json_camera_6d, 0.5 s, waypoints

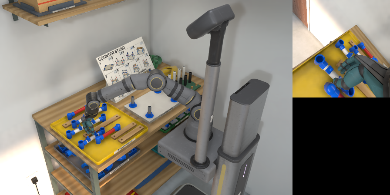R -286 180 1566, 25 91 33, -68 -8 73, 22, tips 13 23 104, 18 58 105, 4 58 105. Base. Camera 1097, 0 -82 -57
{"arm": {"position": [-0.286, 0.180, 1.566], "rotation": [-0.687, 0.410, -0.600, -0.682, -0.080, 0.727], "gripper": 0.022, "thumb": [0.013, 0.023, 0.104], "index": [0.018, 0.058, 0.105], "middle": [0.004, 0.058, 0.105]}, "base": [0.000, 0.000, 0.000]}

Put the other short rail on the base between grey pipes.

{"arm": {"position": [-0.287, 0.211, 1.585], "rotation": [-0.686, 0.411, -0.600, -0.671, -0.038, 0.741], "gripper": 0.026, "thumb": [0.013, 0.020, 0.105], "index": [0.018, 0.058, 0.106], "middle": [0.004, 0.058, 0.106]}, "base": [0.000, 0.000, 0.000]}
